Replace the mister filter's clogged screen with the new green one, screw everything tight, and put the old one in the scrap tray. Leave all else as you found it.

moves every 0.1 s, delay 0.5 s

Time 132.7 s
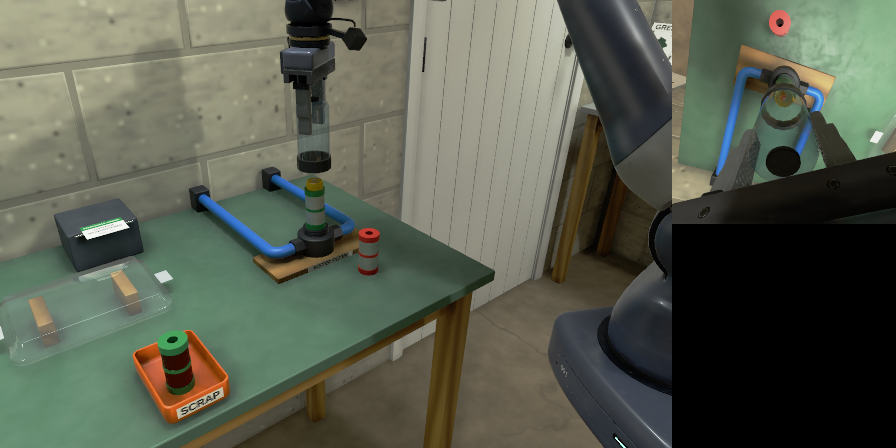C528 R490568463500600500470500404053e557499413

R500529499500490500500
R500521499
R500513499
R500509499
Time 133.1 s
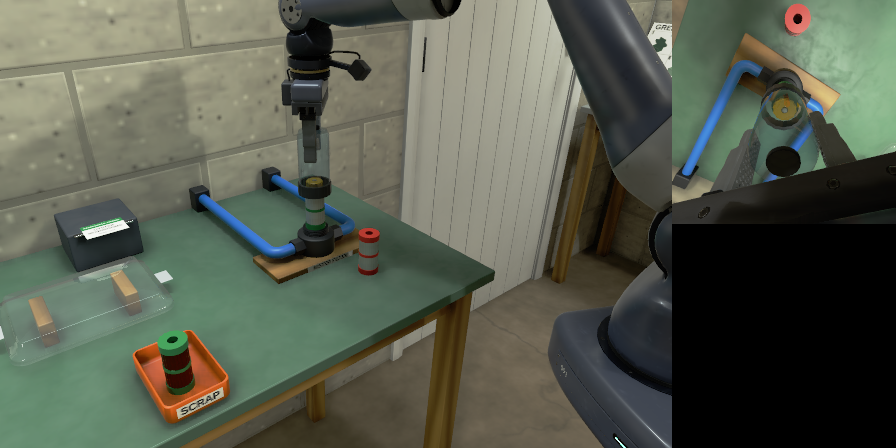C528 R490582463500600500497500400053e555501414

R500504499
hold
hold
R500503500500514500500
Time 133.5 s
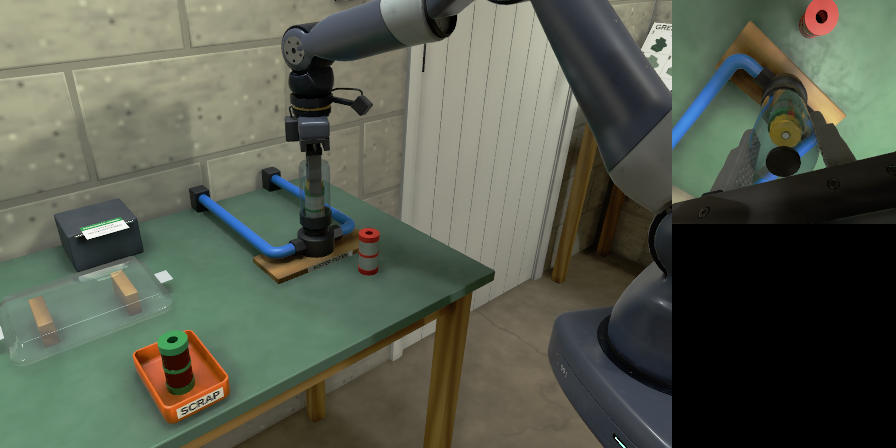C528 R490595463500600500513500401053e552504416

R501503500500529500500
R501503500500541500500
R501502500500550500500
R501503500500554500500
